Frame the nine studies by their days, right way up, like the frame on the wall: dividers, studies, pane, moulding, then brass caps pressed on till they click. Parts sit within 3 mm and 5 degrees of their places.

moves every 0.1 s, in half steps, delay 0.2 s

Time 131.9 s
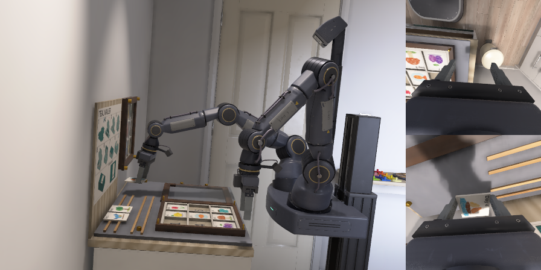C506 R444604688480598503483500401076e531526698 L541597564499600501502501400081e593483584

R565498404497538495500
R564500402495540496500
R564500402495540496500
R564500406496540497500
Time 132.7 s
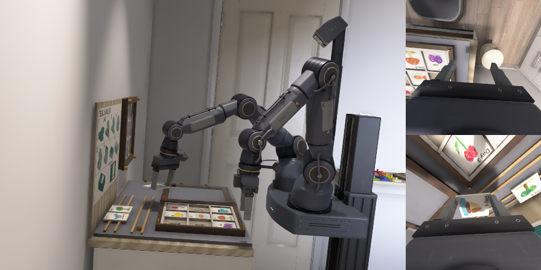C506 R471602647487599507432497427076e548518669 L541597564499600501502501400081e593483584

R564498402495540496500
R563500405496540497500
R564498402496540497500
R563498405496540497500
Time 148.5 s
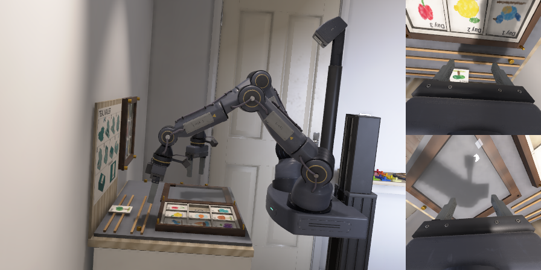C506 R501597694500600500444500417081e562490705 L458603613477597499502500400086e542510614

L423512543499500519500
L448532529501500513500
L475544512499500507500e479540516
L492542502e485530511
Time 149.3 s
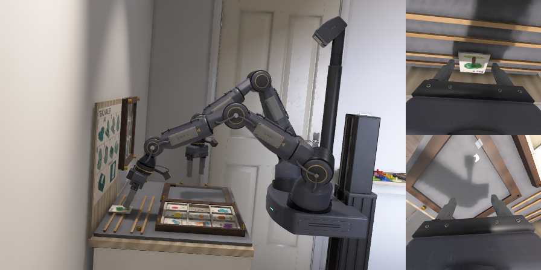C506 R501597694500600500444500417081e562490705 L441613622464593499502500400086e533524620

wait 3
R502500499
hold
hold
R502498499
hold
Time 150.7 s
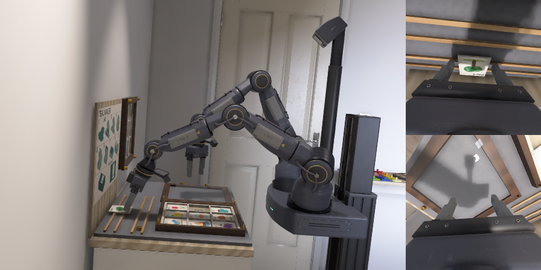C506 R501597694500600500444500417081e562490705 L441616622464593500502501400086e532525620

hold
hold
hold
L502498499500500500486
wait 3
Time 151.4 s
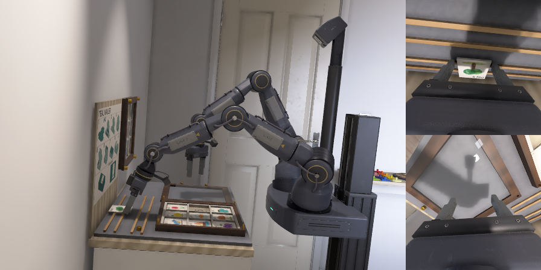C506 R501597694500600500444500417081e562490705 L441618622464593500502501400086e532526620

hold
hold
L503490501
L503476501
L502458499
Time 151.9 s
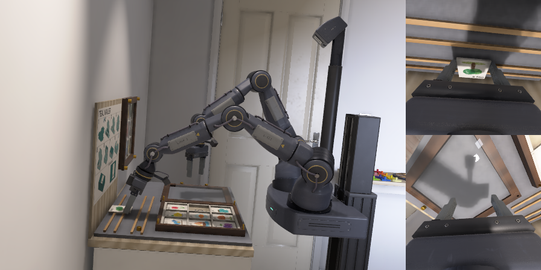C506 R501597694500600500444500417081e562490705 L441618622464593500502501400076e532526620

L502448499
L515444503499500498500
L539444508
L568454515499500494500
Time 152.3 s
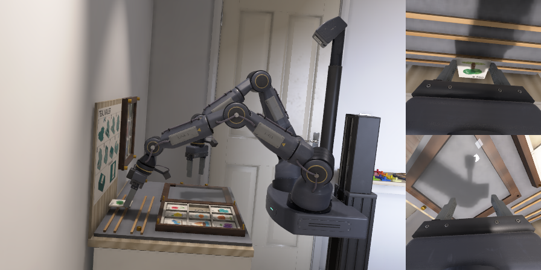C506 R501597694500600500444500417081e562490705 L441611622464593500502501400076e534523619

L593476519500500491500
L609492523500500491500
L614498523500500491500
L617498524500500488500
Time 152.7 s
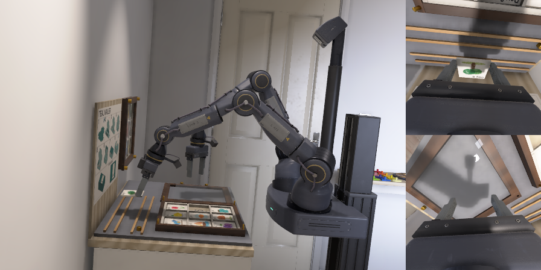C506 R501597694500600500444500417081e562490705 L453602625467594500502500400076e542510621

L617498524500500488500
L611498522499500489500
L611498522499500489500e555462517
L614498523499500489500
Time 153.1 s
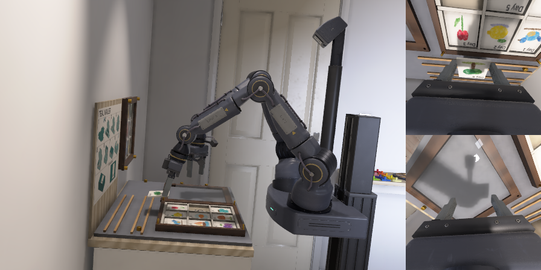C506 R501597694500600500444500417081e562490705 L477602630473596500502501400076e555498623

L617496524500500488500
L604504522499500489500
L586518518500500491500
L557530512
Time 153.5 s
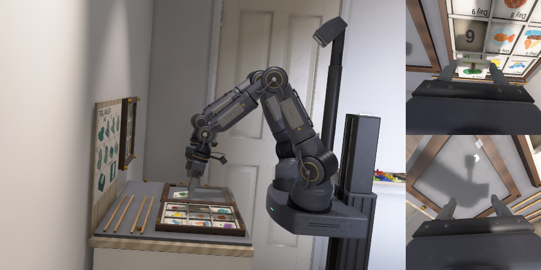C506 R501597694500600500444500417081e562490705 L503601636481598500502500400076e570488625

L528536505
L507530501
hold
hold
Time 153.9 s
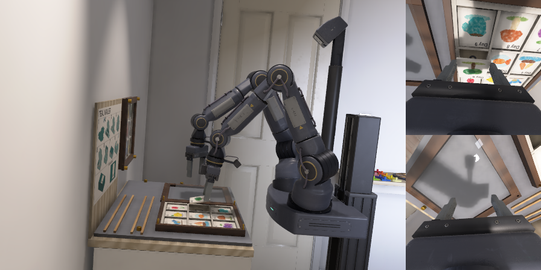C506 R501597694500600500444500417081e562490705 L512608638484599499502499400076e569489628

hold
hold
L503504501
L501512502500498500500
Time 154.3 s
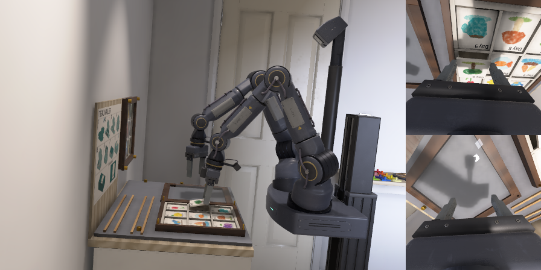C506 R501597694500600500444500417081e562490705 L512609638484599499502500400076e569489628

L501520502
L502522499
L502518499
L502510499
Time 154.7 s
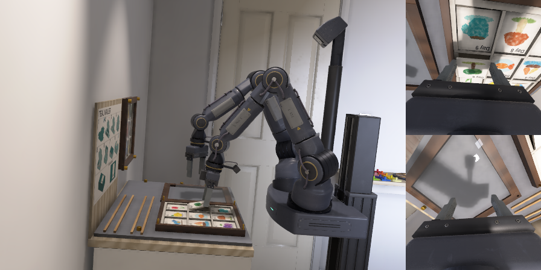C506 R501597694500600500444500417081e562490705 L512612638484599499503500400076e567490629

L503504501
hold
hold
hold
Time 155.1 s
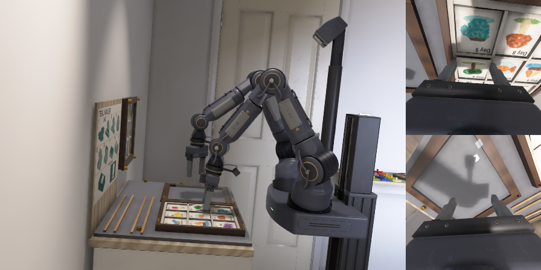C506 R501597694500600500444500417081e562490705 L512614638484599499503500400076e565492630

L502498499500500500510
L502498499500500500505
hold
hold
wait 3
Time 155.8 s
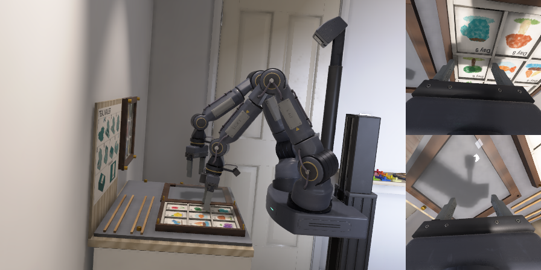C506 R501597694500600500444500417081e562490705 L512614638485599499503500400081e565492630

hold
R509500509500494500491 L502490499
R523502524498486501500 L502476499
R540506546497476499500 L501462502
R556508567497468499500 L503454501
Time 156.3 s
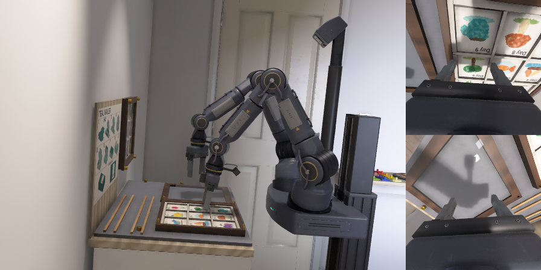C506 R502597695500600500446500416080e562490706 L512613638485599499503500400081e566491629

R565510578497462502500 L503446489501500497529
R569510583497458502500 L505434472502500495500
R570510580497458502500 L506428458500500491500
R569512583498456501500 L507428443500500488500
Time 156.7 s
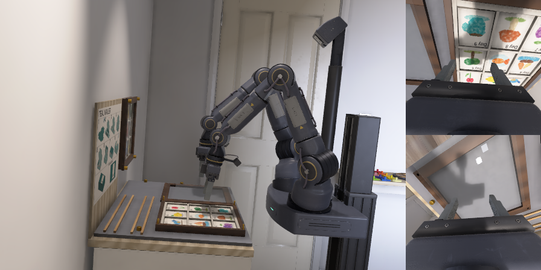C506 R513599709499600497468497405072e568487717 L512603637486599500503500400081e571487626

R562510573498462501500 L509432438499500487500
R549508559497470499500 L508430433499500487500
R531504535500482500500 L508440441500500488500
R515500514500492500500 L507452455500500491500
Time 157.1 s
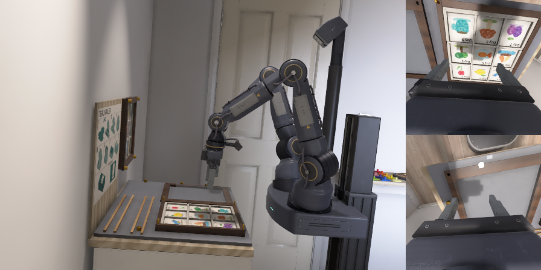C506 R527602727500600494498494400072e579485732 L514586624495600500503500400110e580482612

L506470469499500494500
L504486486
hold
hold
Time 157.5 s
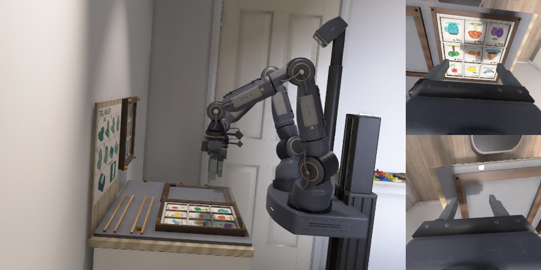C506 R529602729500600494502494400072e580485733 L515579617500600500503500400110e582481607

hold
hold
L500500500
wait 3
L508508518502500499462
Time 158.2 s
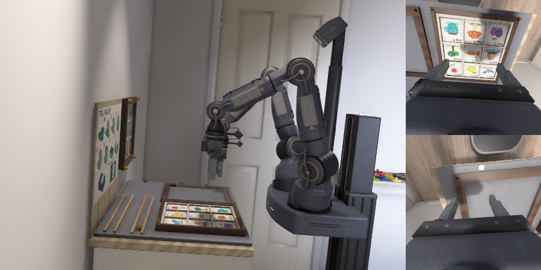C506 R529602729500600494502494400072e580485733 L515580617500600500503500400110e582482607

L513516543
L520526569e494502538
L524530587503500501500e494504547
L527534597
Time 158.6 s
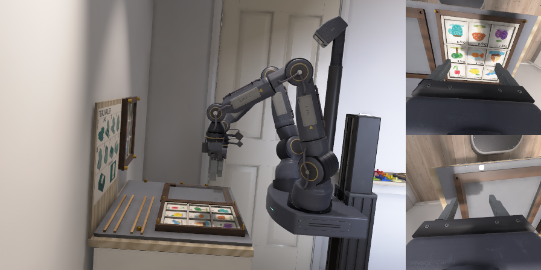C506 R529602729500600494502494400072e580485733 L516582623500600500503500400094e582482609

L527536597
L527536597503500501500
L528534594
L529534596504500500500
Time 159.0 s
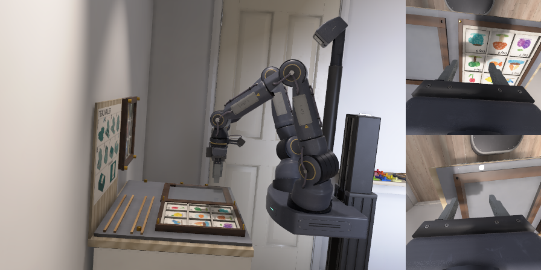C506 R529602729500600494502494400072e580485733 L521589643500600501503501400072e580483620

L527534593
L527536597
L526534595503502501500
L522526575
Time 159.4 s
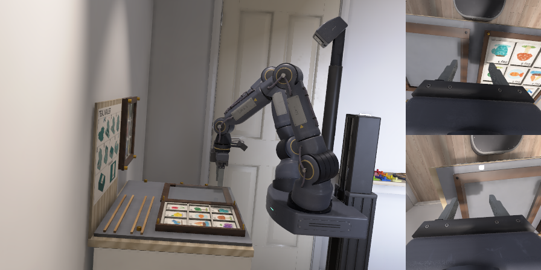C506 R529602729500600494502494400072e580485733 L526597663500600503503503400072e578486631

L515518551504500500500
L508510527
hold
hold
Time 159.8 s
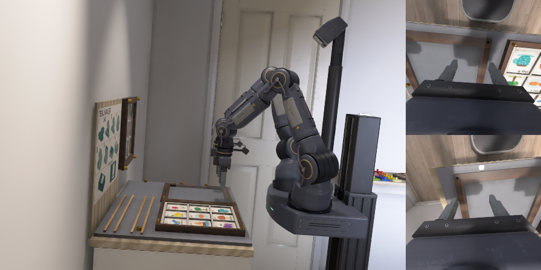C506 R529602729500600494502494400072e580485733 L529603678500600505502505400072e577491643

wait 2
L503498496
hold
L502496495
hold
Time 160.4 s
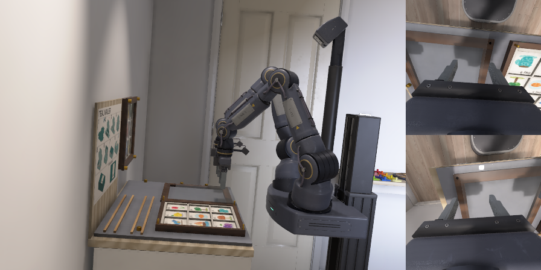C506 R529602729500600494502494400072e580485733 L530603678500600505502505400072e577490642

hold
L502500499
R499500498 L500502500
R487508498 L488508500
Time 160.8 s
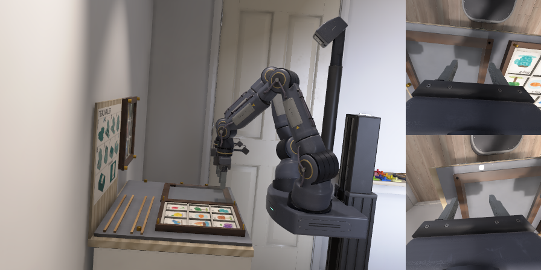C506 R529602729500600494502494400072e580485733 L529602678500600505502505400072e577490642

R473516497 L474516499
R454528496502500499500 L455528498
R442536496 L444538499e456536527
R441542497 L443542500e453540526
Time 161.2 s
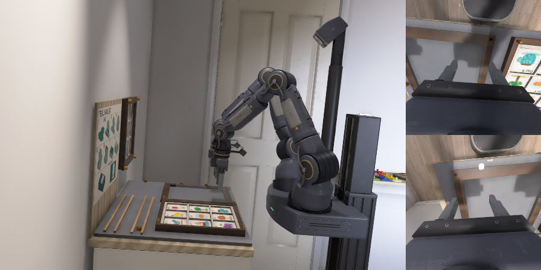C506 R523606728500600495502495400072e573487731 L524606678500600505502505400072e572493644

R450542496 L450542501499500503500e456540520
R469538497 L469536499
R487528498 L489528497
R499518498 L499520498
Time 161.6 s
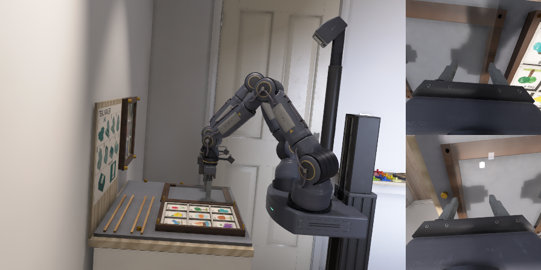C506 R513614728501600495502495400072e562492729 L514614678500600505502505400072e565500648

R502514499 L502516499
hold
hold
R502500495 L502502503502500499500
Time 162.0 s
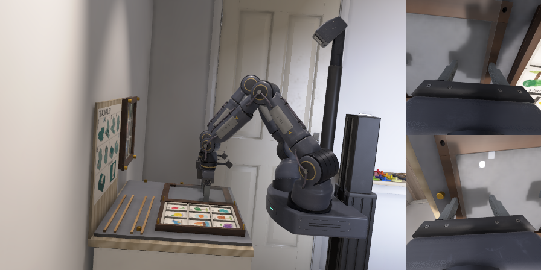C506 R512618728500600495502495400072e558495729 L514618678499600504502504400072e562503649

R503500489498500501500 L501502506
R503500485 L501502511503500501500
R503500485497500499500 L502502515
R500500488497500499500
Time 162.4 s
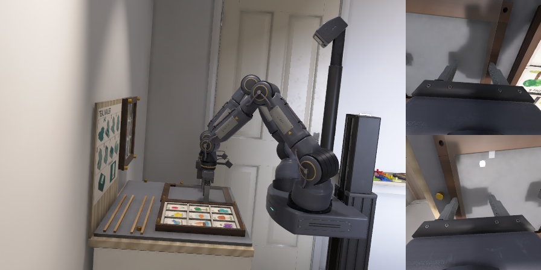C506 R512618727500600495502495400072e558495729 L514618678500600504503504400073e562503649

L502500512
R501496490 L502496512
R503490489 L501490511
R503476489 L501478511
R503462485 L504462507
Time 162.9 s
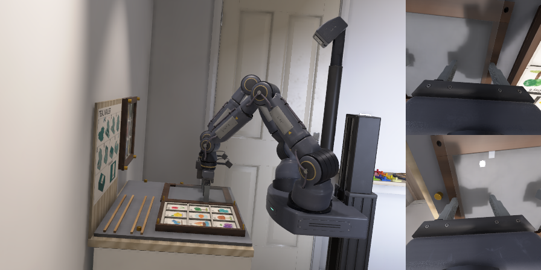C506 R512618727500600496501496400073e558495728 L513618679500600504503504400073e562503650

R501448477 L502448499505500502500
R500446463 L501444486
R498460435 L499458457504500500500
R498480407 L497478429
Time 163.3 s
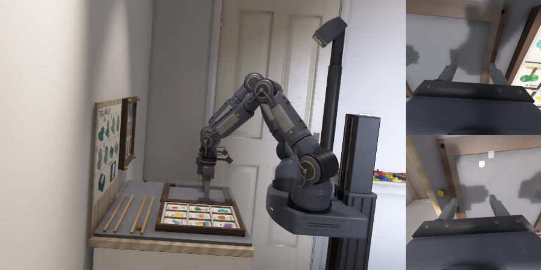C506 R512610726500600495501495400074e564491728 L513611677500600504502504400073e565498646

R496492390 L494492412
R495496386 L494494407
R495496386496498497500 L495494406503500498500
R495496386 L496494408
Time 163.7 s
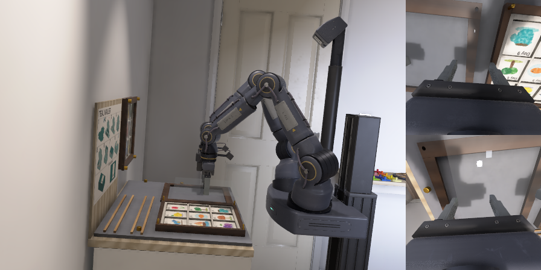C506 R511607709500600496501496400074e563490719 L512607661500600505502505400073e564494634

R495496386 L495496406
R496496383 L494496404e495492446
R497496385496500500500e487510436 L494496407
R495496386 L494496407
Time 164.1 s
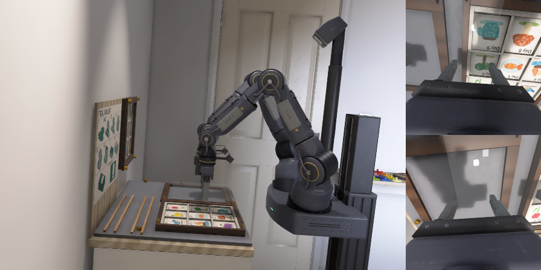C506 R510607691502600496502496400073e560491711 L511607643501600505503505400073e563492625

R495496386 L495496409
R495498386497500499500 L496498408503500498500
R496496387 L495496409
R496496387 L495496409
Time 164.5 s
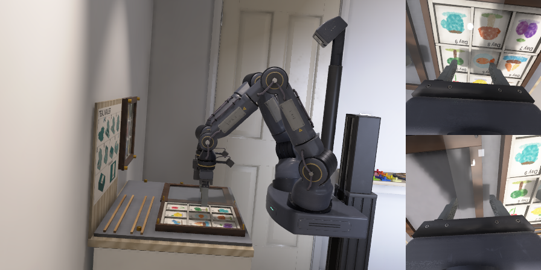C506 R509607667502600496501496400074e558495694 L510607619501600505503505400073e562491611

R497498392 L495498413
R498500402 L496502424502500499500
R499504429495498498500 L498506451
R502508458 L501510481
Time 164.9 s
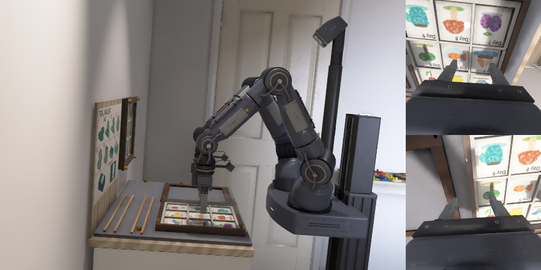C506 R508607649503600497501497400073e557499685 L509607601502600505503505400073e562491603

L501506502
hold
R503494489
hold
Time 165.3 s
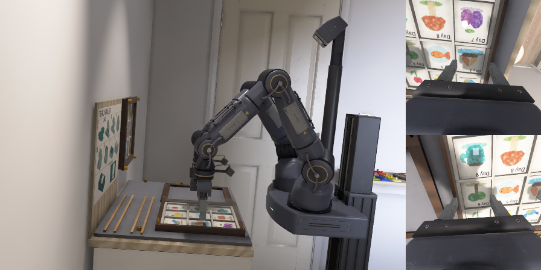C506 R507609641504600496502496400073e555502680 L509609593503600505503505400073e560493599

R503498489 L502500512
R504508491 L502510512
R504518491495500503500 L503520514
R504520491 L503522514
R504514491 L502516512
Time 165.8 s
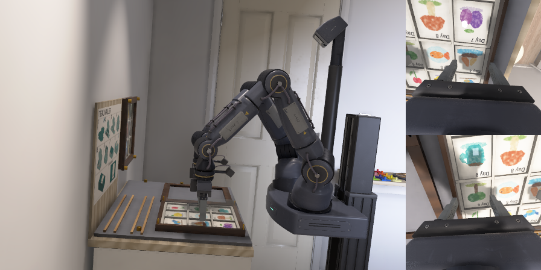C506 R507610641504600496502496400073e555503680 L509610593503600505503505400073e559493599

R500504491 L500506512
R497498490 L495500512
R494496490 L493498513
R495496491 L495498512503500501500
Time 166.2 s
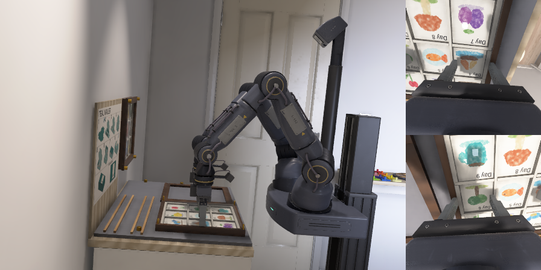C506 R507614641503600496501495400073e554504679 L509614593503600505503505400073e557495599

L498498513504500503500
R501496490497500504500 L501498513
R504496491 L502498512502500503500
R504498491496498505500 L504498511502500503500
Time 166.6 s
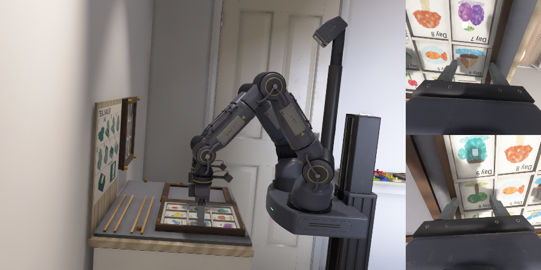C506 R506614641503600495501495400073e553505679 L507614593502600505503505400073e556496599

R506496494 L502498508
R504496500 L502498503
R504498503 L502498499
R501498506 L503498496
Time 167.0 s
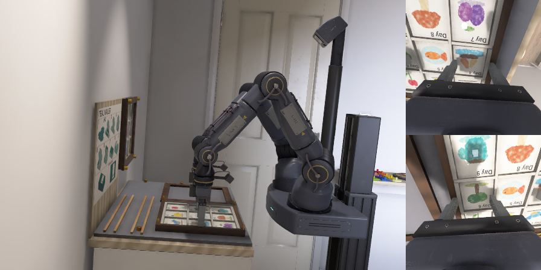C506 R506614641500600496502496400073e554504678 L508614593500600505503505400073e557495599

hold
hold
hold
hold
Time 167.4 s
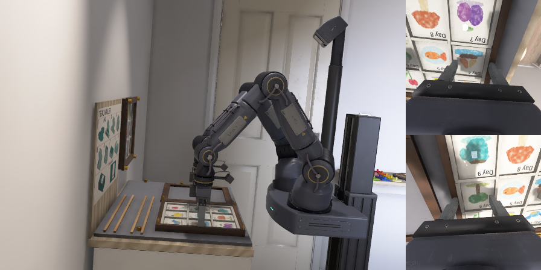C506 R506614642500600494502494400072e554504680 L508614592500600506503506400071e557495598

hold
R502498503
hold
R502498503
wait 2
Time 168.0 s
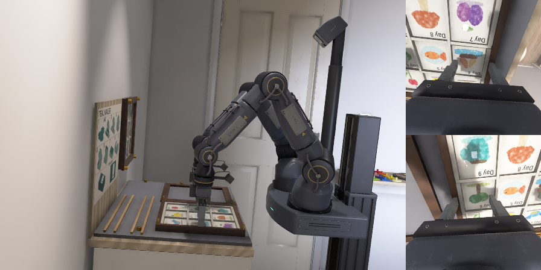C506 R506614642500600494502494400072e554504680 L508614592500600506503506400072e557495598

R503500501504502500500 L503502501496500500500
R504502500510502501500 L502502499489502501500
R504504500514500501500 L503504501487502501500
R503502501512500500500 L502502503488500500500
R502500499507500501500
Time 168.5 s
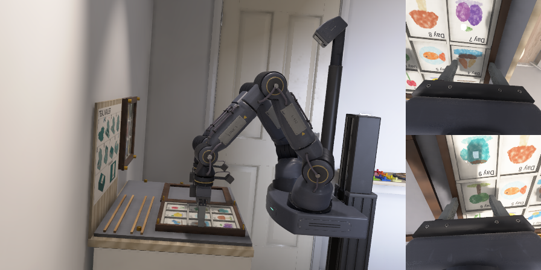C506 R506614642500600497501497400072e554504678 L508615592500600502502502400072e557495600

hold
L501502502498500501500
hold
hold
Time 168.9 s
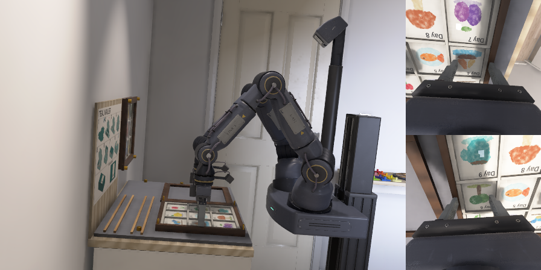C506 R507615642500600503501503400071e556505674 L508615592500600497502497400071e556495603

R503486501 L501486502
R503470501 L502470503
R502454503 L502456503
R503450510500500500474 L505452509500500500475
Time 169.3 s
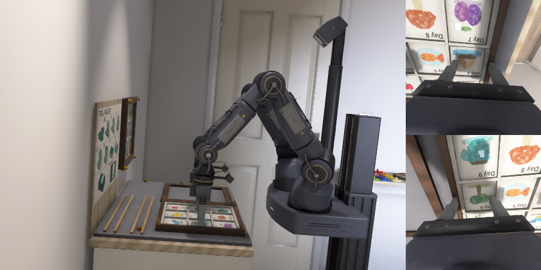C506 R507613642500600503501503400072e557504675 L508613592500600497502497400072e558494604

R507456537 L509456532e530480517
R513468568 L514466561e528482530
R517484596 L519482588e520486539
R521494610 L523494602502500499500e516490544
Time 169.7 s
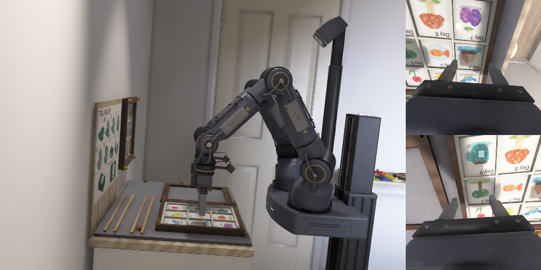C506 R507605645500600503501503400068e559500679 L508605594500600497502497400072e563491605

R523502614 L527502604e510496547
R522502612497500499500 L525504605503500501500e511498549
R521502610 L524502604e510498550
R521502615 L525502605e511500551
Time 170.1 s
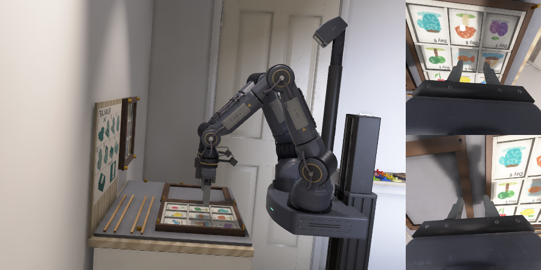C506 R511603666500600503501503400046e562493692 L512603614500600497502497400047e567488614

R522502612 L526502603503500501500e511504551
R521502610 L525504601
R520502608500500500500 L523502602
R521502610 L523502602502502499500
